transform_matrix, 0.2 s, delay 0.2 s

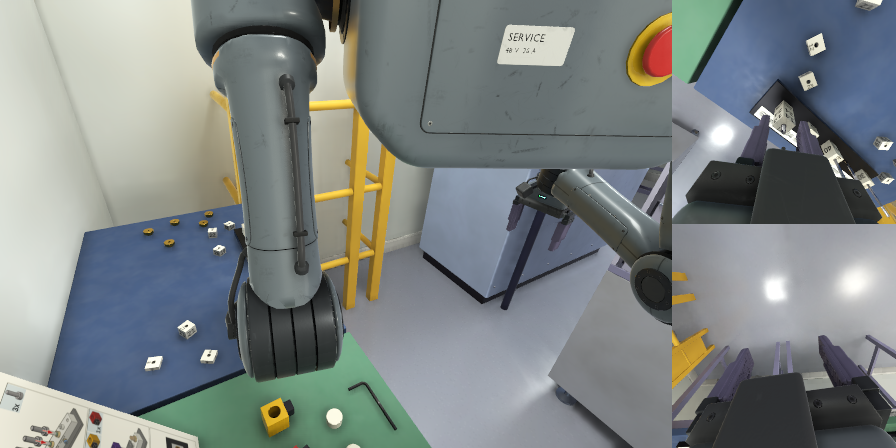R 300 -340 136, 0 0 -100, -87 -50 0, 94. L 251 276 98, 0 0 -100, 56 83 0, 40. Base. Camera -340 197 538, 86 -8 -50, -7 -100 3
right matrix: 0.500 -0.866 0.001 0.300 -0.866 -0.500 0.001 -0.340 -0.001 -0.001 -1.000 0.136; gripper: 0.094
left matrix: -0.831 0.557 -0.001 0.251 0.557 0.831 0.000 0.276 0.001 0.000 -1.000 0.098; gripper: 0.040
base: 0.000 0.000 0.000

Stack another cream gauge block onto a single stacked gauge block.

right matrix: 0.500 -0.866 0.001 0.300 -0.866 -0.500 0.001 -0.341 0.000 -0.001 -1.000 0.136
left matrix: -0.907 0.421 -0.001 0.258 0.421 0.907 0.001 0.282 0.001 0.001 -1.000 0.125
